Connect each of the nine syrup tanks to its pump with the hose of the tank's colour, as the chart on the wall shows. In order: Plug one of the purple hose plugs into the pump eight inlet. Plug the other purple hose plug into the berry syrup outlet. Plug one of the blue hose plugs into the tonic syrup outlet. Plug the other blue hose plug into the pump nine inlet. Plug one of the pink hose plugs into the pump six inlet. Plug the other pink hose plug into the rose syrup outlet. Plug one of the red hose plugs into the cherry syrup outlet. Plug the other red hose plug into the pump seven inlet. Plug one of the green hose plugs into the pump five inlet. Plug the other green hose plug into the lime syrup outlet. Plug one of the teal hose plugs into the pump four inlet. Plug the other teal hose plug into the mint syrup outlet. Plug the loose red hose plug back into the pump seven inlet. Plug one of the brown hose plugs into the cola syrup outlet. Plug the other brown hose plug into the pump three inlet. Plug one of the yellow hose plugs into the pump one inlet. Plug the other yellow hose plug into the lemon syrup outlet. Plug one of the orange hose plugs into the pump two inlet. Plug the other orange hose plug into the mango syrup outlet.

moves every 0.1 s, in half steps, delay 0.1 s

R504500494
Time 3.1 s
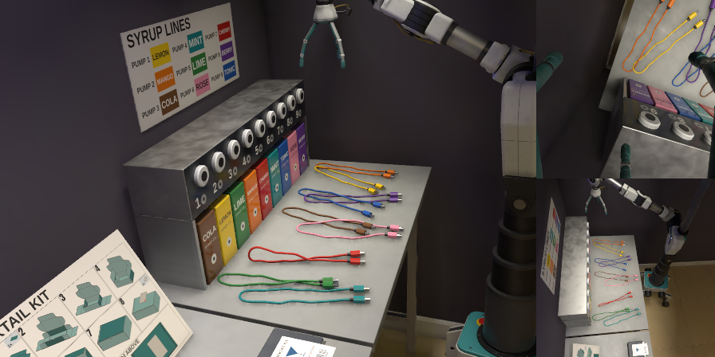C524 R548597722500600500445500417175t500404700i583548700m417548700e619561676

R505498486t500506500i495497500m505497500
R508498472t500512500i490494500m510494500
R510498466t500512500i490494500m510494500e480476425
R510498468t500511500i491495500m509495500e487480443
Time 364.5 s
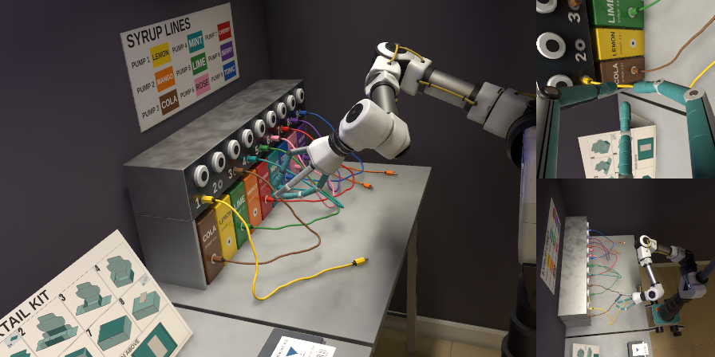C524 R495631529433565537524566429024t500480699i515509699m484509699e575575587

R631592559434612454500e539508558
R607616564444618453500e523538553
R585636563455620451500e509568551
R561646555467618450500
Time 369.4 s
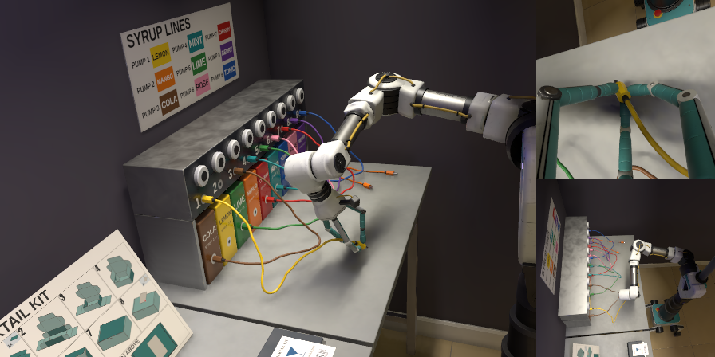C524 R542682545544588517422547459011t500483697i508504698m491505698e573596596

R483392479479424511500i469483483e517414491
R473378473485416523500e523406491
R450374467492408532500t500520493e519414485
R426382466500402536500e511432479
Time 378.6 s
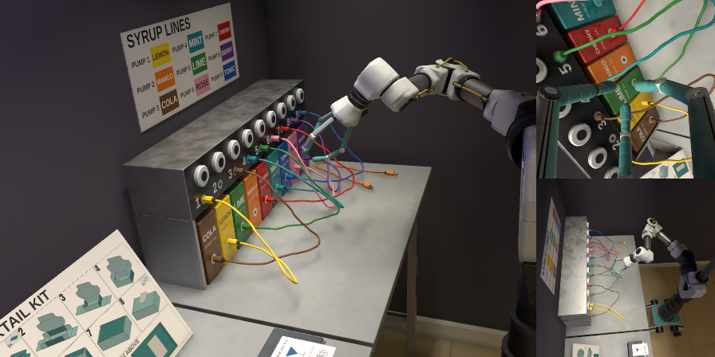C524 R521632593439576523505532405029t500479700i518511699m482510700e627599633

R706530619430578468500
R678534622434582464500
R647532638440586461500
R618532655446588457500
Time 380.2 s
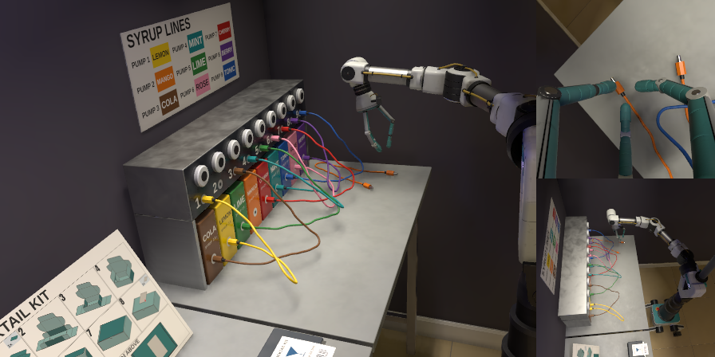C524 R588671683527594478406531514029t500479700i518511699m482510700e639606636

R504554544525566477500
R503534526523556483500
hold
hold
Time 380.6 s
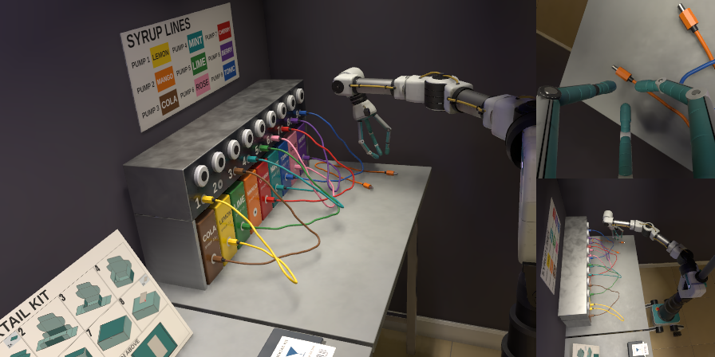C524 R588680691531592478421538548029t500479700i518511699m482510700e624610633

R502500496504506498500
hold
hold
hold
R509518482502496500500
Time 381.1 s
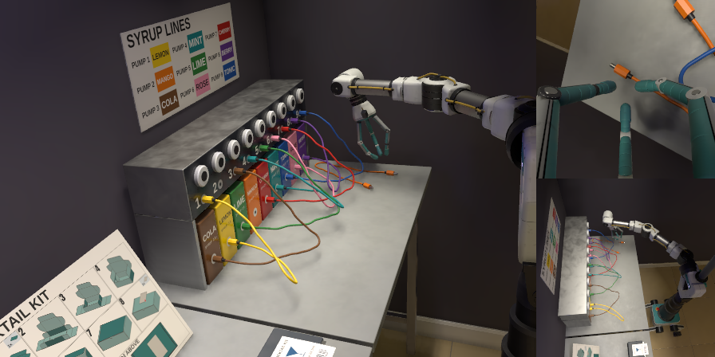C524 R588680692531593478424538553029t500479700i518511699m482510700e621611632

R518538471502492500500
R526554461502490500500
R528560459500490502500
R520554467
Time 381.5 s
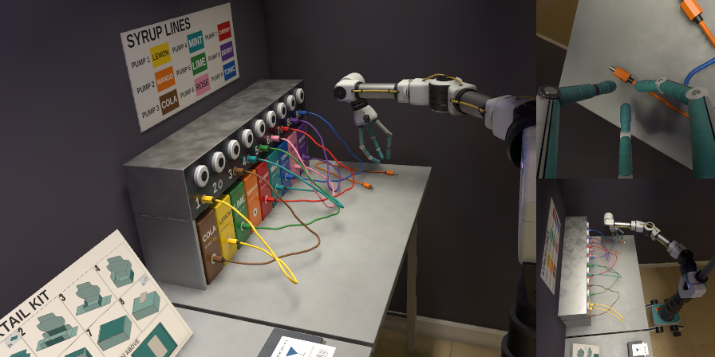C524 R590685690532593480422538550029t500479700i518511699m482510700e629613634

R511546479
R505538488
R502530492e488510497
R506520492
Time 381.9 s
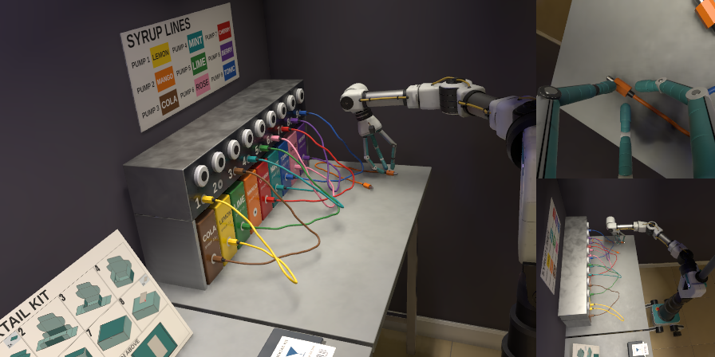C524 R592693686532593481421537548029t500479700i518511699m482510700e636616635

R511510489
R515508489
R515508489500500498500t500499500i498499500m503498500
R512510493494500492500i496498500m505497500
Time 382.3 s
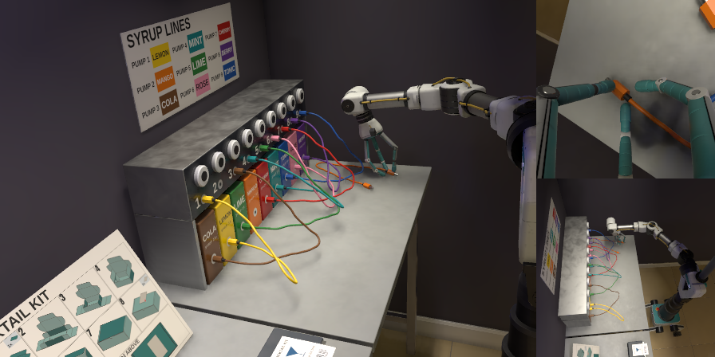C524 R593695685532593481421538548030t500478699i518511699m482510700e637616636

R506510494489500483500
R504508494489500483500t500499501i496498500m505498500
Ri497498500m504498500
Rt500499500i497499500m500501500
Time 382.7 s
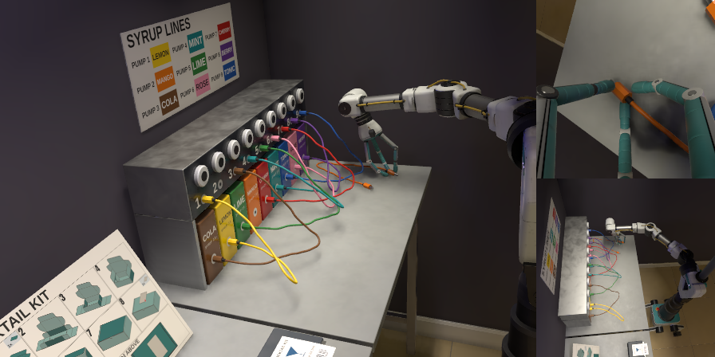C524 R594696685538590477423544546023t500477699i514507699m487506699e630617634

R506502494i497499501
R504496496t500504499i497500499m504499499
R504486496t500511497i491496496m512494496
R504474496t500517495i484492493m519490492
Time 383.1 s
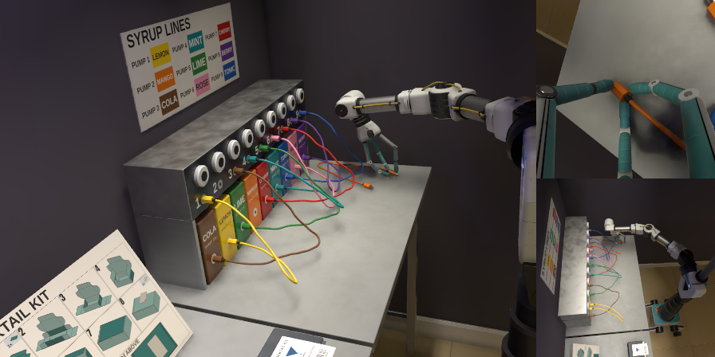C524 R594696684540588476424547546020t500476699i511505699m488505699e628618634

R504460494t500516495i482490492m520488491
R502448494t500512497i481490492
R500442494
R502452494
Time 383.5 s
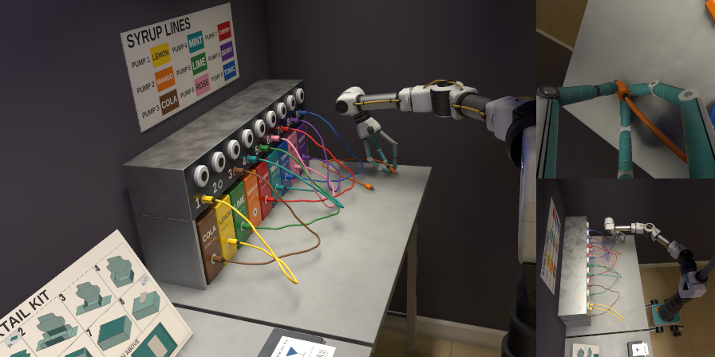C524 R595692685540588476424547546012t500482697i509505698m492504698e630616634

R502470494
hold
hold
hold
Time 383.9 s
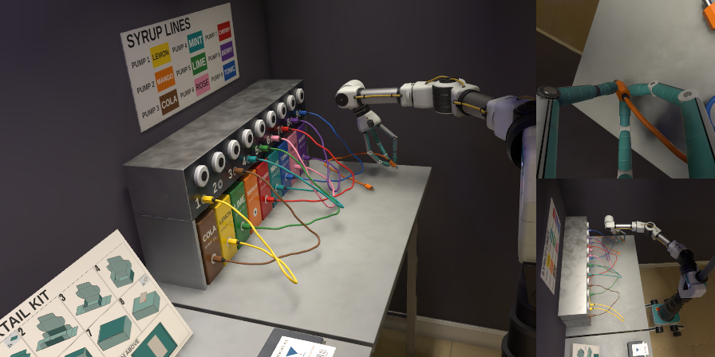C524 R595686684540588476424547546012t500482698i509504698m492504698e630614634

hold
Ri482491492m518491492
hold
R502496494
hold
hold
R502496494
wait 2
Rm519492492
hold
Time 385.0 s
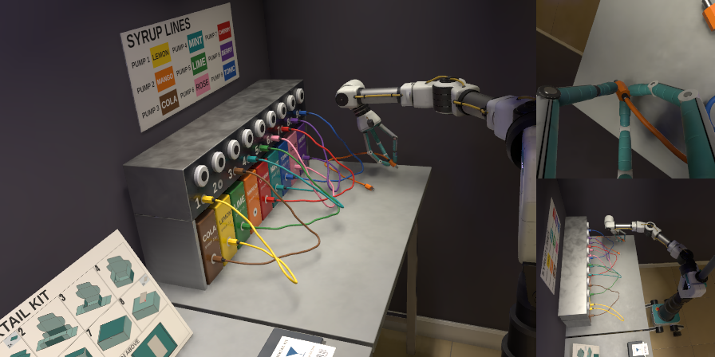C524 R595686684540588476424547546012t500482698i509505698m492504698e631614635

hold
hold
Rt500510497i481491491
hold
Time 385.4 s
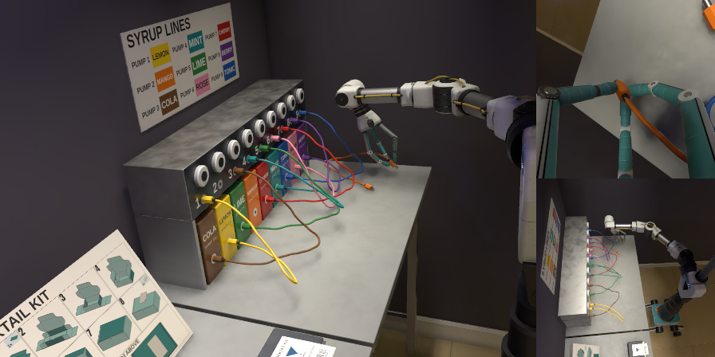C524 R595686684540588476424547546012t500482698i509505698m492504698e631614635

hold
R515498479491468514500t500518494i473486486m527486487
R530498462481436527500t500520493i469484484m531484484e597494513
R548500436472410541500t500521493e647490514
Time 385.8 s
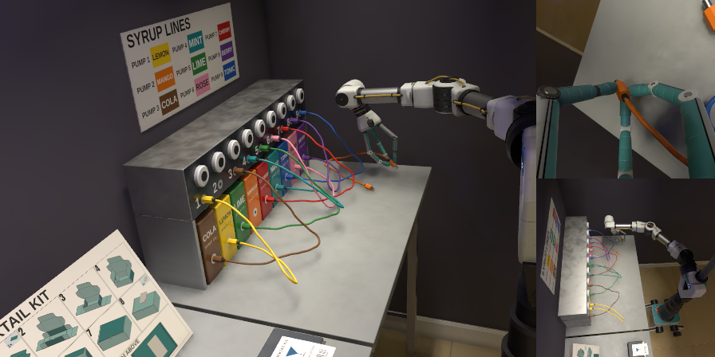C524 R595686684540589476423546543011t500482698i508505697m492504698e632614635

R557500415469396546500t500520493i469484484e668490505
R550502387471394547500e671492493
R538502362474394543500m531484484
R515500335480402539500
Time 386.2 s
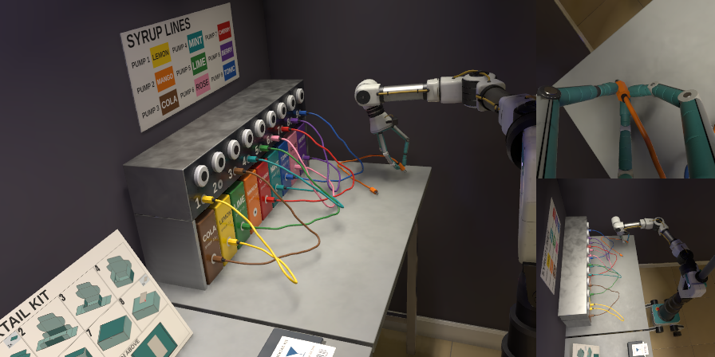C524 R602687674531593481405530493011t500482697i507505697m492504697e657612637

R488500315484412535500
R465500304488422531500
R445498299490430530500
R435496298495436526500t500523491i472483485m531483484
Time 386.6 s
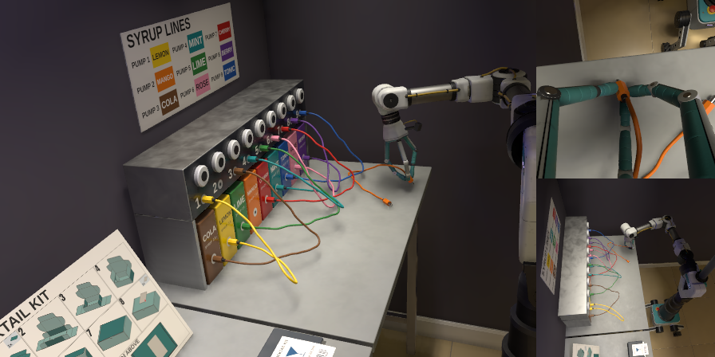C524 R602688653522597486414512450011t500482697i507505697m492504698e675611634

R427494300497442524500
R421492303497448522500
R414492309497452520500e423500518
R404490317497456516500
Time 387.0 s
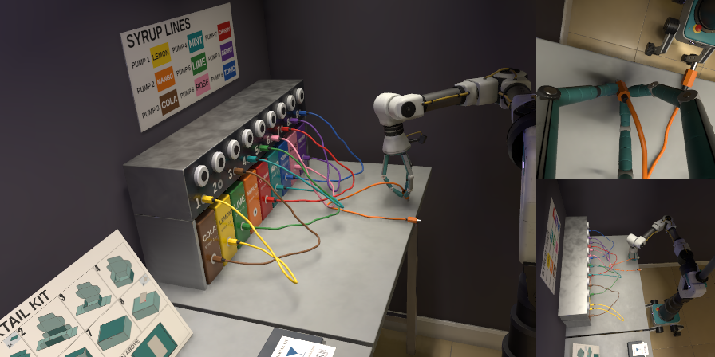C524 R592688622513599490436500423010t500483697i507505697m492504698e673612634

R389486326497458514500
R383480325497460510500
R386474322498462508500
R398462312498464508500e309490480
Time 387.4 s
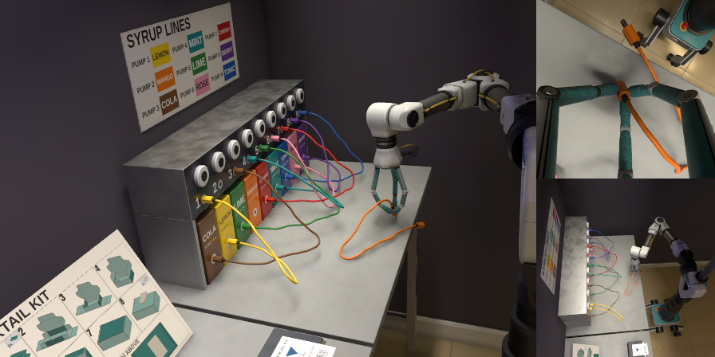C524 R575686592507599492459495409010t500483697i507505697m492504698e652612637

R412450309498466508500e312480464
R430424318500468508500e328462455
R445398337500470508500e352450450
R445370375505470516500e385432450
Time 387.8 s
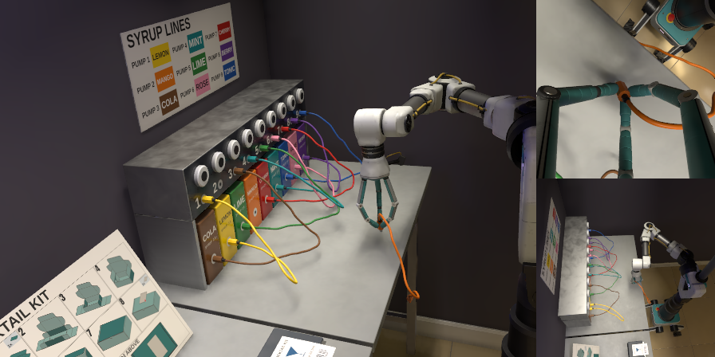C524 R560680563505600492477494403010t500483697i508505697m492504698e622610632

R430350418512472531500t500522492i470482484m530482484e418418454
R400350455525474549500e438418459
R369360479536478570500e450428461
R342382491548478583500e444446455
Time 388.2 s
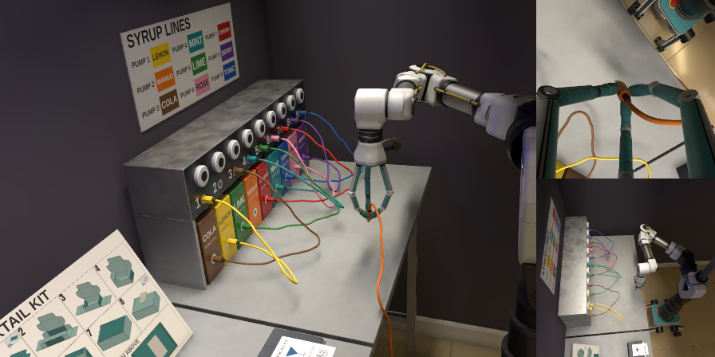C524 R549659548492600498493497400010t500483697i508505698m493505698e605598624

R322402492555478589500
R322426494560474583500
R330446499560470571500i469483483
R331462505567462556500e446506461
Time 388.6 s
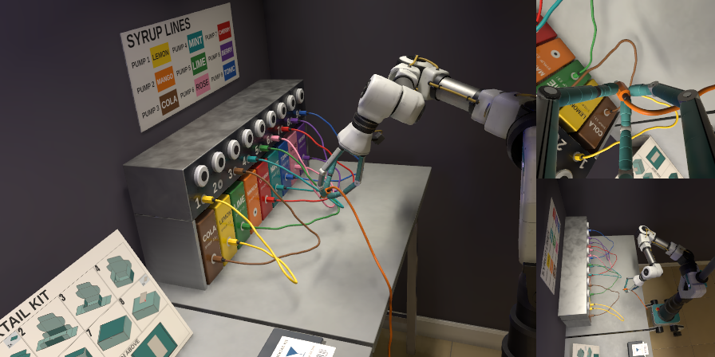C524 R520642548451585519500522402010t500483697i508505698m493505698e595591616

R325476513576456542500e448500455
R322488524589450529500e452494453
R326502533601446518500e458490458
R349516544614444506500e468482462
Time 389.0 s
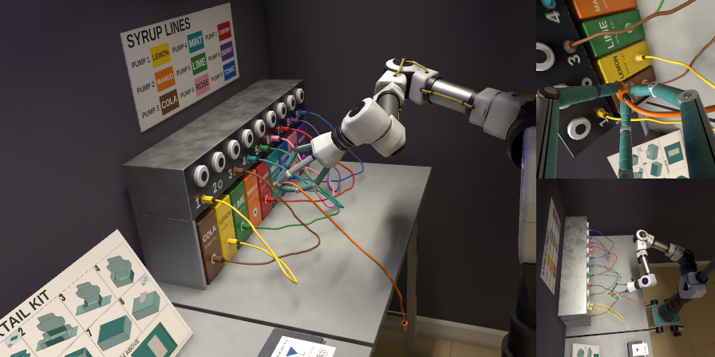C524 R492636550426559532510557418010t500483697i508505698m493505698e586590608

R381528550622446495500
R417532550607456490500m529481484
R448528543575470492500
R470518528
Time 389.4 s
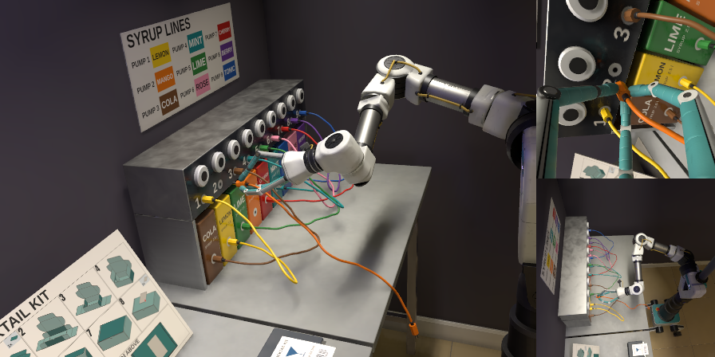C524 R470637557415537539526592469010t500483697i508505698m493504698e581587602

R487510515
hold
hold
hold
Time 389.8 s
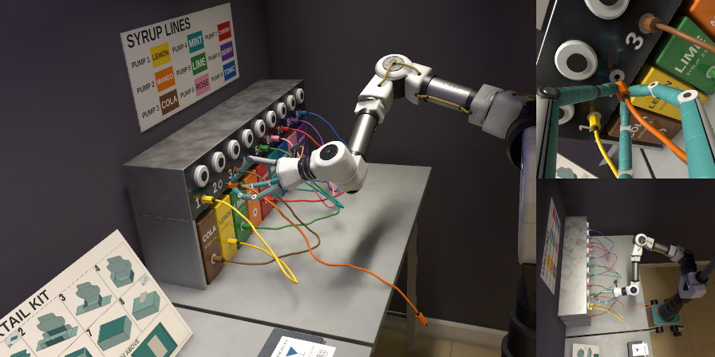C524 R466639561413531538529595487010t500483697i508505698m493504698e580587601

hold
hold
hold
R500500500
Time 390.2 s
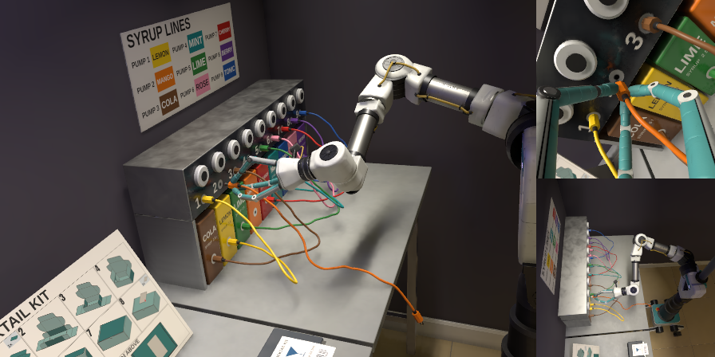C524 R466640561413531538529595487010t500483697i508505698m493504698e580587602

hold
hold
hold
hold
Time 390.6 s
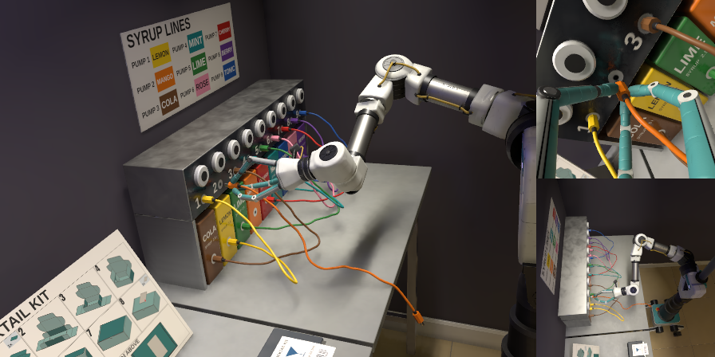C524 R466640561413531538529595487010t500483697i508505698m493504698e581587602

hold
hold
hold
hold
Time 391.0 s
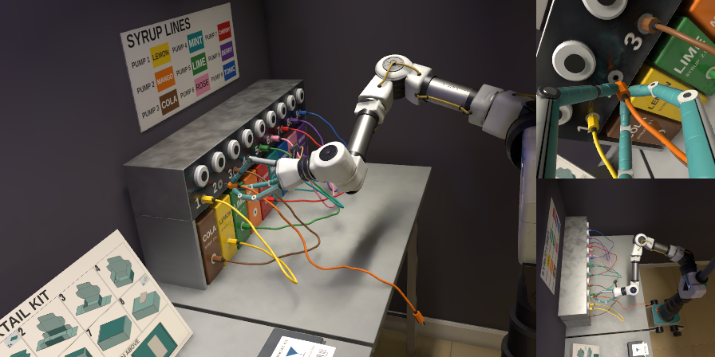C524 R466640561413531538529595487010t500483697i508505698m493504698e581587602

hold
R492496502500502496500
R484496503498504496500
R482496505498504496500
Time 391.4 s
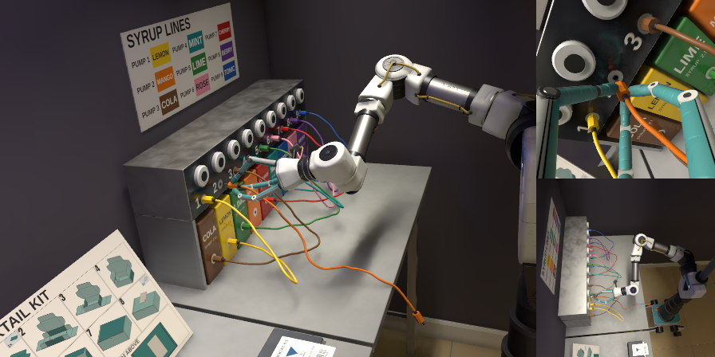C524 R466640561413532538529595487010t500483697i508505698m493504698e580587602

R484496503
R488496503
R490496501
R490498501
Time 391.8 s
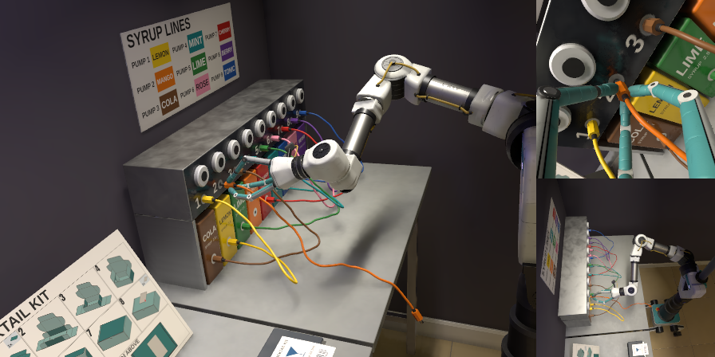C524 R463640563415534540530594485010t500483697i508505698m493504698e580587600

R488500501t500522493i469482483
R488498503
R488498505
R488498505
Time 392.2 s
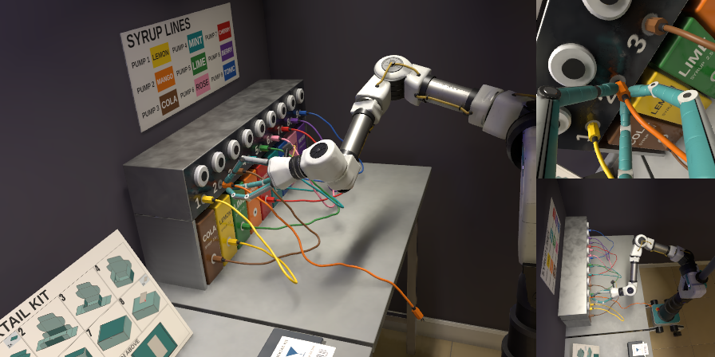C524 R462640563415534539530594485010t500483697i507506698m492504698e579587600

hold
hold
hold
hold
